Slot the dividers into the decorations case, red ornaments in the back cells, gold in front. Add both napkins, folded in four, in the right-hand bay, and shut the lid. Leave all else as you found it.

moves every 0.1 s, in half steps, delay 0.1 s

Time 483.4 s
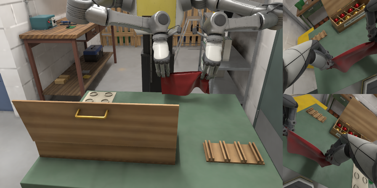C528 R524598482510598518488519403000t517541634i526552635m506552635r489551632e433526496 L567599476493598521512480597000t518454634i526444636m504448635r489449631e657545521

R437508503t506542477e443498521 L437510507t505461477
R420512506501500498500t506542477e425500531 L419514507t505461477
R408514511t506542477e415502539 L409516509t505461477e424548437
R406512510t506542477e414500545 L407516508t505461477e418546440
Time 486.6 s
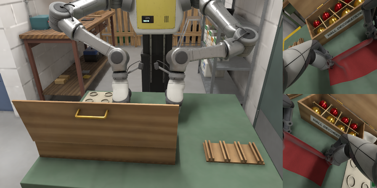C528 R482627451512595529488530405000t517541634i526552635m506552635r489551632e410535508 L525627448497595531512470595000t518454634i526444636m504448635r489449631e612566495

Rt506541477 Lt505461477
Rt506541477 Lt505461477
Rt506541477 L501498503t505461477
Rt506541477 Lt505461477
R501498503t506541477 L503498504t505461477
Rt506541477 Lt505461477
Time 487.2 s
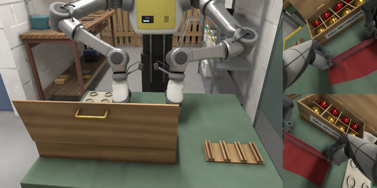C528 R482627451512595528488530405000t517541634i526552635m506552635r489551632e411535508 L525627448497595530511470595000t518454634i526444636m504448635r489449631e612566495

Rt506541477 Lt505461477
R501498503t506541477 Lt505461477
Rt506541477 Lt505461477
Rt506541477 Lt505461477
Rt504534483i494483491m500494495r500505501 Lt504469483i494520490m502508494r500495501
R501496503t500509495i499505499m501512500r499516501 Lt499496496i498499498m502491500r500485502
R501494503t497483500i499525501m500525501r500525500 L499494502t496522500i499478500m502477501r500469502
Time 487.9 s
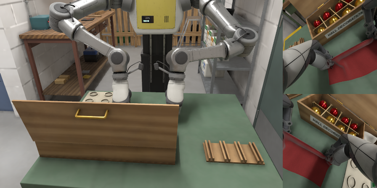C528 R482627451512595528488530405000t517542634i526553635m507553635r489554632e411535508 L526627448497595530511470595000t518453633i526443636m506446635r489446632e612566495

R500492500t496475500i499528500m500530501r500526500 L500492500t495530501i500476500m500475500r500475500
R500492500t495471502i499526500r500514499 L500490500t495531502i499477499m500480500r500486498
R500492500t498486500i499512499r500509499 L500490500t498515501i499488499m500488500r500493498
R500490500t499496501i500504500m500502500r500504499 L500490500t499504500i499496499m500494500
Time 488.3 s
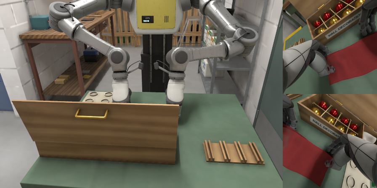C528 R482626451512595529488530405048t513518634i525583636m507583635r489580632e410534508 L526626448497595530511470595046t513482634i525419636m506420635r489420632e612566494

R500490500t500501500 L500492500t500499500
R500490500 L500492500
R500490500i500499500 L500490500t500499500
R501490498 L501488498
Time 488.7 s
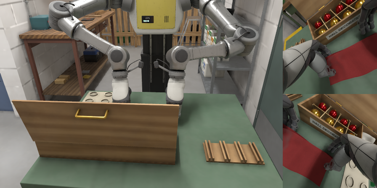C528 R482624450512595528488530405050t513518634i525584636m507584635r489584631e410533508 L526624447497595530511470595050t513483634i525416635m506416635r489416631e612565494

R501490498e507492495 L501488498
R500488500e504488495 L500486500
R499484502 L499484502
R500478504 L500480504
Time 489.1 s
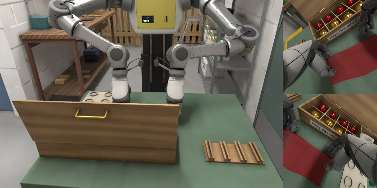C528 R482622450512595528488530405050t513518634i525584636m507584635r489584631e410531508 L526622447497595530511470595050t513482634i525416635m506416635r489416631e612564493

R502472505 L502472505
R501468507 L501468507
R500464509 L500464509
R501472507 L501472507
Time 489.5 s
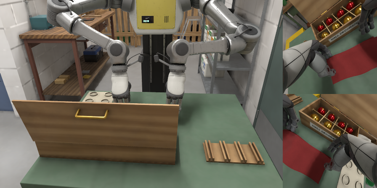C528 R482616450512595528488530405050t513518634i525584636m507584635r489584631e409527508 L526617448497595530511471595050t513482634i525416635m506416635r489416631e613561493

R502486505
hold
L500498500
hold
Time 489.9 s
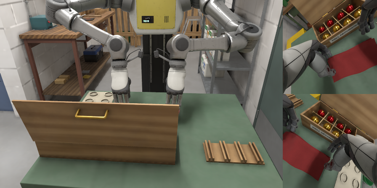C528 R482614451512595528488530405050t513518634i525584636m507584635r489584631e409526508 L526614448497595530511470595050t513482634i525416635m506416635r489416631e613561492

hold
R505494504496494500500t500498500i500502500m500503500r500503500 L509494504497504501500
R508492506493486501500t499494500i500506500m500506500r500506500 L520490505493508501500
R513492511488476501500t499491500i500509500m500509500r500509500 L531484504490514502500
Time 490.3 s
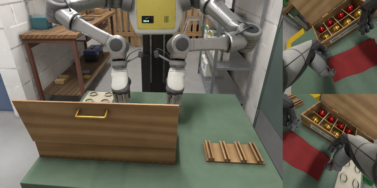C528 R483614451511596527491528404051t513517634i525584636m507585635r489585631e408526509 L527613448497596529513472595050t513482634i525416635m506416635r489416631e616560493

R518490513486470502500t498489500i500511500m500510500r500511500 L538482505488516501500
R518490513484470501500t498489500i500511500m500511500r500511500e493502505 L540480504488516501500
R516490512484470501500t498489500i500511500m500511500r500511500e493502505 L539480506488516501500
R516492512484468501500t498489500i500511500m500511500r500511500e489504508 L539480506488518501500
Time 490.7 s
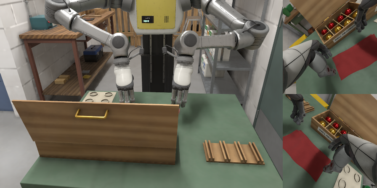C528 R486612453505598519510518402077t511504634i525598636m507598635r489598631e406526510 L534610448499598521524480595050t513482634i525416635m506416635r489416631e626557497

R517492515484468501500t499491500i500509500m500509500r500509500e489506508 L539482506488518501500
R518490513485470499500e489506508 L540480504488518503500
R516492512485470499500e493504505 L540480504486516502500
R516492512487468500500 L539480506488516501500
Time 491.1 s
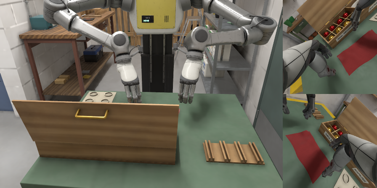C528 R489610455501600508532507406098t509494634i525609636m507608636r489609631e404527512 L543606448500599512536489593050t513482634i525416635m506416635r489416631e636554503

R517494510489468499500 L539482506488518501500
R519498507492468498500 L542482505490518502500e544472528
R522502506496466500500 L544482506493518501500e542466527
R522502504498466499500 L544484506493518501500e542466529
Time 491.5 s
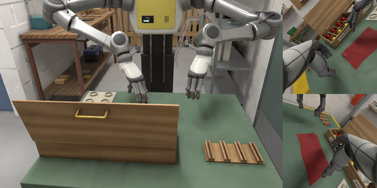C528 R493610456500600500554500416099t509494634i525609636m507608636r489609631e404526512 L552602449500600503548497588050t513482634i525416635m506416635r489416631e646548509

R522504504501466498500 L545484508495520502500e537464529
R522504504501466498500 L547486509497520501500
R522504504500466500500 L549484508499520502500
R524504505500466500500 L549486508500520500500
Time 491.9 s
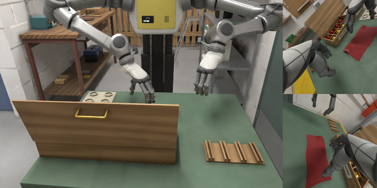C528 R498611456500600500573500432099t509494634i525609636m507608636r489609631e408521508 L561600449500600500560500580050t513482634i525416635m506416635r489416631e654540516

R524504505500464500500 L549484508500520500500
R524504505500464500500 L548484507500522500500
R522504504501466498500 L548486507500522500500
R522504504501466498500 L549486508500522500500
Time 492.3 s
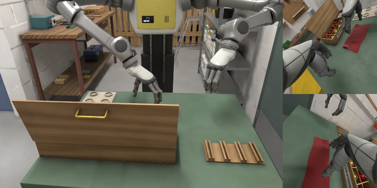C528 R504612457500600500589500454099t509494634i525609636m507608636r489609631e418512503 L572597451500600500572501569050t513482634i525416635m506416635r489416631e660530522

R522504504500466500500 L548486510503520499500
R522504504499466502500 L548484510503520499500
R521504503500468500500 L545484508500520500500
R516502503500474500500 L537488507500516500500
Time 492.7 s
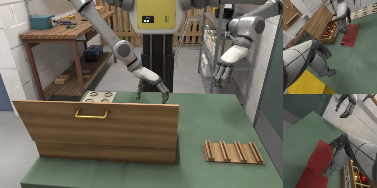C528 R509614457500600500597500477099t509494634i525609636m507608636r489609631e439497497 L582594452500600500582500558050t513482634i525416635m506416635r489416631e664521528

R509500504500482500500 L524490505500512500500
R502500505500490500500
hold
L496498503
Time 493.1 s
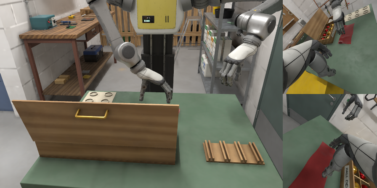C528 R511614457501600500599499489099t509494634i525609636m507608636r489609631e447495496 L587593453499600500586501552050t513482634i525416635m506416635r489416631e664519529

hold
R500500504
R501506503500502500500
R499512502500504500500t500501500i500499500r500499500
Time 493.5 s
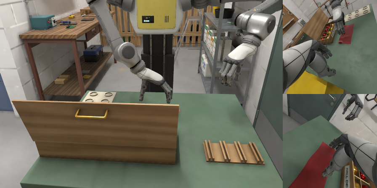C528 R511614457500600500599500488099t509494634i525609636m507608636r489609631e447495496 L587593453500600500586500552050t513482634i525416635m506416635r489416631e664519529

R498520499500504500500t500504501m500499500
R498524499501506498500t500501500
R500528500501506498500t500502500i500499500
R499528502501506498500t500508501i500496501m500498500r500499500
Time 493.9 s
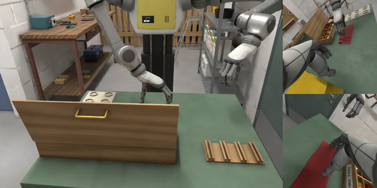C528 R511619456501600501599499485095t510496634i525608636m507608635r489608631e445501495 L587593453500600500586500552050t513482634i525416635m506416635r489416631e664519529

R499528502501506498500t500499500i500501500m499500500
R500526500499506497500t500506501i500497501m500497500
R500526500t499495499i500501499m500501500
R496526503m500501500
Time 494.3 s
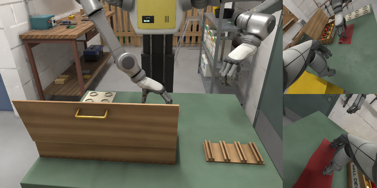C528 R511625456502600501598498481090t510500635i525606636m506606635r489607631e442509494 L587593453500600500586500552050t513482634i525416635m506416635r489416631e664519529

R498520504m500501500
R498514504t500498499
R499506502
hold
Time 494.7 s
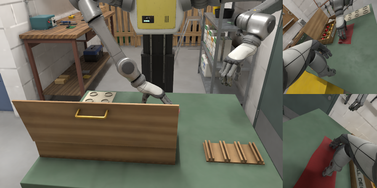C528 R511629456502600501598498481095t510495634i525606635m507607635r489607631e441512494 L587593453500600500586500552050t513482634i525416635m506416635r489416631e664519529

hold
hold
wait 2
R497498505
hold
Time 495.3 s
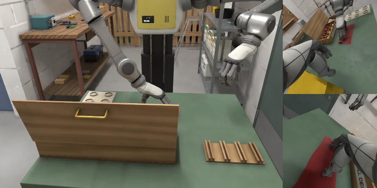C528 R511629456502600501598498481095t510495634i525606635m507607635r489607631e441513494 L587593453500600500586500552050t513482634i525416635m506416635r489416631e664519529

hold
hold
R498502504
R499504502
R499504502
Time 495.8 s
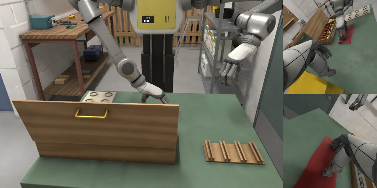C528 R511630456502600501598498481095t510495634i525606635m507607635r489607631e441513494 L587593453500600500586500552050t513482634i525416635m506416635r489416631e664519529

hold
R498502504
hold
R498504504
Rt500501501
Rt501505500i500496500m500497500r500497500
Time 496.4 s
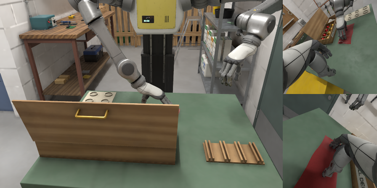C528 R511630456502600501598498481096t509495633i525606635m507606635r489607631e441514494 L587593453500600500586500552050t513482634i525416635m506416635r489416631e664519529

Rt501506500i500495500m500495500r500495500
Rt501505500i500495500
R496502503t501506500i500495500m500494500r500495500
Rt501507501i500495500m500494501r500495500
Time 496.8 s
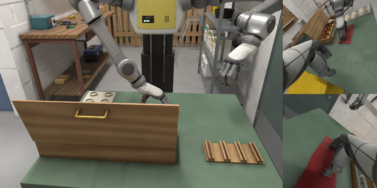C528 R511630456502600501598498481088t510498633i525600635m507603635r489602631e441513494 L587593453500600500586500552050t513482634i525416635m506416635r489416631e664519529

Rt501507501i500495500r500495500
R498504504t501507500i500495500m500495500r500495500
R498504504t501506500i500495500m500495500r500495500
Rt501506500i500495500m500495500r500495500
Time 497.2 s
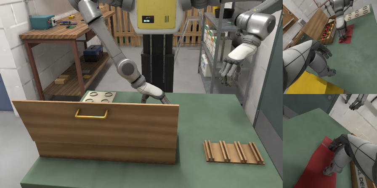C528 R511630456502600501598498481079t511502633i525595635m507599635r489596631e441513494 L587593453500600500586500552050t513482634i525416635m506416635r489416631e664519529

R498502504t501507501i500495500m500495500r500495500
Rt501507501i500495500m500495500r500495500
Ri500495500m500495500r500495500
Ri500495500m500495500r500495500
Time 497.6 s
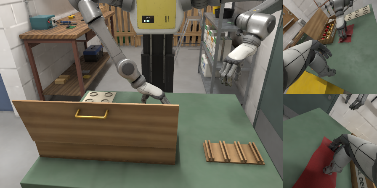C528 R511630456502600501598499481068t511506634i525588635m507593635r489589631e441513494 L587593453500600500586500552050t513482634i525416635m506416635r489416631e664519529

Ri500495500m500495500r500495500
Ri500495500m500495500r500495500
Rt501505500i500495500m500495500r500495500
R498504504i500495500m500495500r500495500
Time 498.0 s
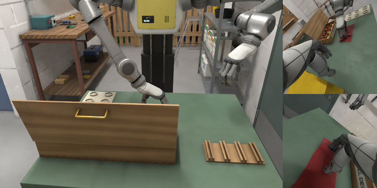C528 R511630456502600501598499481062t511507634i525582635m507587635r489583631e441513494 L587593453500600500586500552050t513482634i525416635m506416635r489416631e664519529

Rt500500499i500495500m500495500r500495500
Rt500499500i500495500m500495500r500495500
Ri500495500m500495500r500495500
Ri500495500m500495500r500495500
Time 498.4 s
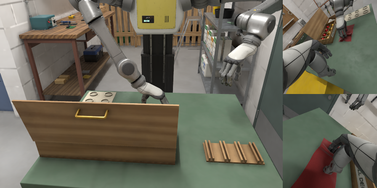C528 R511630456502600501598498481056t511506634i525577636m507581635r489577631e441513494 L587593453500600500586500552050t513482634i525416635m506416635r489416631e664519529

Ri500495500m500495500r500495500
Ri500494500m500495500r500495500
Ri500494500m500495500r500495500
Ri500494500m500495500r500495500
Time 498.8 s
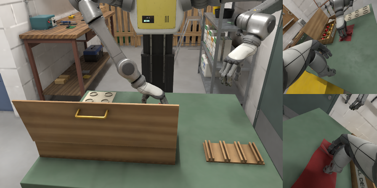C528 R511630456502600501598498481050t511506634i525571636m506575635r489571631e441513494 L587593453500600500586500552050t513482634i525416635m506416635r489416631e664519529

Ri500494500m500495500r500495500
Ri500494500m500495500r500495500
Ri500494500m500495500r500495500
Ri500493499m500495500r500495500
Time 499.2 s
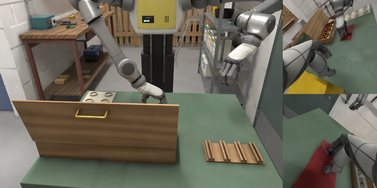C528 R511630456502600501598498481044t511506634i525564636m506569635r489565631e441513494 L587593453500600500586500552050t513482634i525416635m506416635r489416631e664519529

Rt502515500i500515500m500513500r500517500
Rt502514500i499527498m500517500
Rt502511500i498536497m500523500r500523500
Rt500502500i498529497m500516500r500514500 L499498502
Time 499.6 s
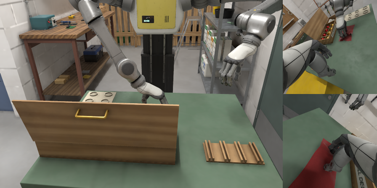C528 R511630456502600501598498481054t513515634i524587634m507584635r489582632e441513494 L587593453500600500586500552050t513482634i525416635m506416635r489416631e664519529

Rt499495500i500512500m500513500r500515500
Rt498489500i501504502m500511500r500513500
Rt497484500i501502502m500510500r500513499
Rt497479499i501506501m500510500r500512499
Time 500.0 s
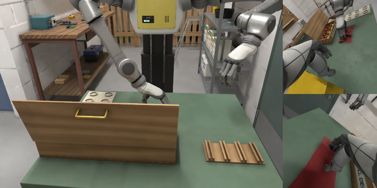C528 R511630456502600501598499481077t512508634i524601635m507600635r489599632e442513494 L587593453500600500585500552050t513482634i525416635m506416635r489416631e664519529

Rt497477497i500508501m500510500r500511500
Rt498483496i500508500m500511500r500509500
Rt499491497m500510500
Rt500501501m500508500
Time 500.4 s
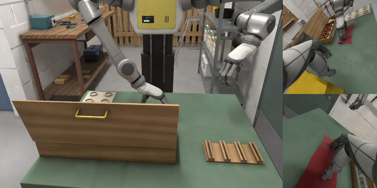C528 R511630456502600501598498481104t508485631i525611635m507611635r489611631e441514494 L587593453500600500586500552050t513482634i525416635m506416635r489416631e664519529

Rt501505502
hold
Rt501505502
Rm499499500
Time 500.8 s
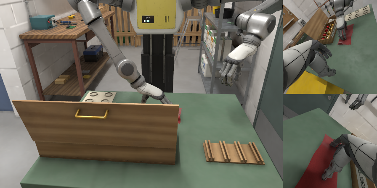C528 R511630456502600501598498481104t509488632i525612635m507615635r489612631e441514494 L587593453500600500586500552050t513482634i525416635m506416635r489416631e664519529

Rt501504501
Rt501504501m499498500
Rt501504501m500498500
Rm500497500
Rt500504501m500497501
